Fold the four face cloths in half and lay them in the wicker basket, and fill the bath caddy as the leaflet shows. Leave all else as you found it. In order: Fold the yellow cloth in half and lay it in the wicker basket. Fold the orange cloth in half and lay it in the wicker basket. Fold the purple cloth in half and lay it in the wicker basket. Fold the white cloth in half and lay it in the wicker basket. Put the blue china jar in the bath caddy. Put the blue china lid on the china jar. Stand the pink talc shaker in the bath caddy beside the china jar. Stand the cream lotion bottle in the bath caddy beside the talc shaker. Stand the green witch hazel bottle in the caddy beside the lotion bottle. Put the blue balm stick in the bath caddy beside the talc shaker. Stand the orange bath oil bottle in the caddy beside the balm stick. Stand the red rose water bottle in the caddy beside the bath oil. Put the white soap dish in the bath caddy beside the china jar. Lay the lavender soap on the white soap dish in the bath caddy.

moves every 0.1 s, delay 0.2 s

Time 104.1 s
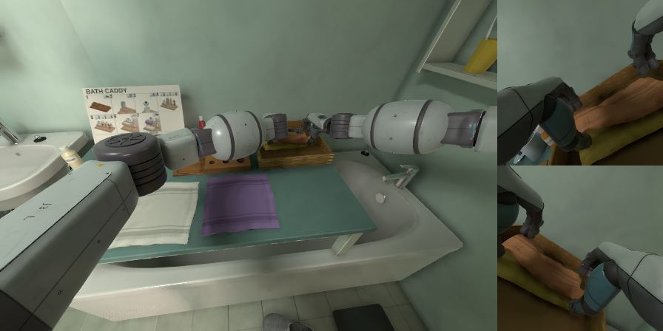C541 R574619438495591542489458590065t521515653i530601655m506601654e640539303 L526620440495591542511542410065t521485653i529399655m506399655e440566322 E494541

R502494493499500500500 L500492493499500500500
R502494492498500499500 L500492491498500500500
R502491492498500499500 L500491489498500500500
R501490491498500500500 L501490488497500500500
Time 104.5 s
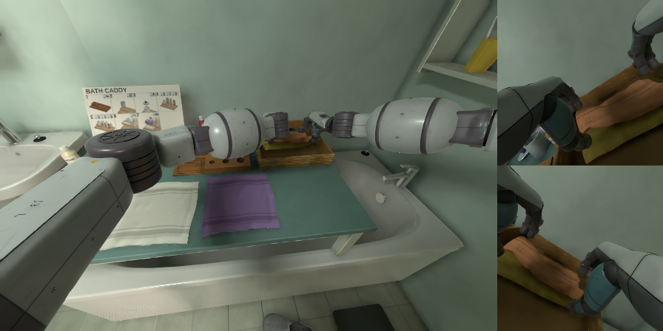C541 R575616435495591542489458590065t521515653i530601655m506601654e643537301 L526617437495591542511542410065t521485653i529399655m506399655e438564322 E494541

R501490490498500500500 L501489486
R501490489497500500500 L501488485498500500500
R501489488496500500500 L501487483496500500500e491489500
R502487488495500499500 L501484482495500500500e493487501
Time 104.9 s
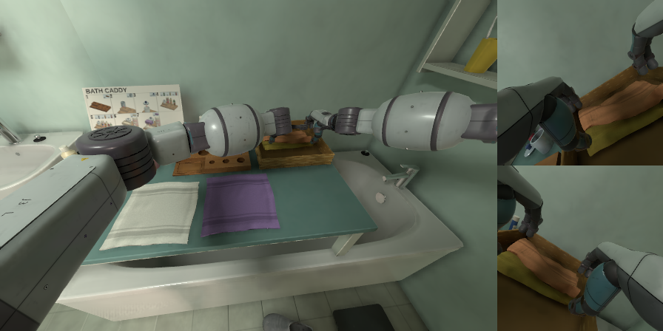C541 R575612431496592539489461591065t521515653i530601655m506601654e645533298 L527612431495592539511539409065t521485653i529399655m506399655e435562322 E494541

R501483486494500499500 L500481480494499499500e491487500
R500480484494500499500 L499480479493499499500e492488500
R500476483493500499500 L500477477493500500500e492486500
R500474482493500499500 L501476474493500500500e492485500
